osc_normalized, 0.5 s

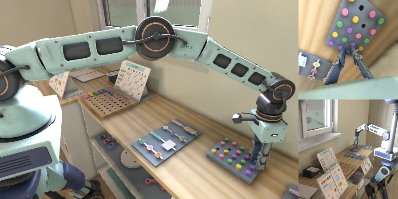R 705 -230 804, 10 -5 -99, 46 89 1, 24. Base. Camera 204 -481 1281, 33 82 -48, 92 -38 -2

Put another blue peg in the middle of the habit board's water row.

[0.000, 0.001, 0.002, 0.000, 0.000, 0.000, 0.88, 0.000, 0.000, 0.000]
